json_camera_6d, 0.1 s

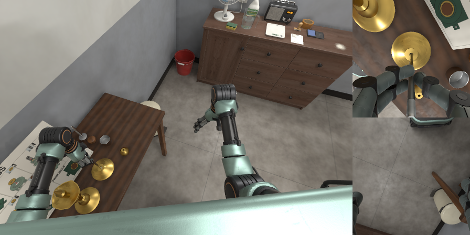R 164 45 773, 0 54 84, -100 8 -5, 126, tips 0 -75 146, 12 74 147, -12 74 147. L -405 192 750, 0 54 84, -52 -72 46, 1, tips 0 12 146, 12 -4 144, -12 -9 147. Base. Camera 1693, 0 -54 -84
{"right": {"position": [0.164, 0.045, 0.773], "rotation": [0.098, 0.838, -0.536, -0.995, 0.083, -0.053], "gripper": 0.126, "thumb": [0.000, -0.075, 0.146], "index": [0.012, 0.074, 0.147], "middle": [-0.012, 0.074, 0.147]}, "left": {"position": [-0.405, 0.192, 0.750], "rotation": [-0.855, 0.437, -0.280, -0.519, -0.721, 0.458], "gripper": 0.001, "thumb": [0.000, 0.012, 0.146], "index": [0.012, -0.004, 0.144], "middle": [-0.012, -0.009, 0.147]}, "base": [0.000, 0.000, 0.000]}

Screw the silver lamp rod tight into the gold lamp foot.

{"right": {"position": [0.164, 0.044, 0.773], "rotation": [0.098, 0.839, -0.535, -0.995, 0.083, -0.053], "gripper": 0.126, "thumb": [0.000, -0.075, 0.146], "index": [0.012, 0.074, 0.147], "middle": [-0.012, 0.074, 0.147]}, "left": {"position": [-0.403, 0.194, 0.750], "rotation": [-0.510, 0.725, -0.463, -0.860, -0.430, 0.274], "gripper": 0.012, "thumb": [0.000, 0.017, 0.145], "index": [0.012, -0.012, 0.146], "middle": [-0.012, -0.015, 0.147]}, "base": [0.000, 0.000, 0.000]}
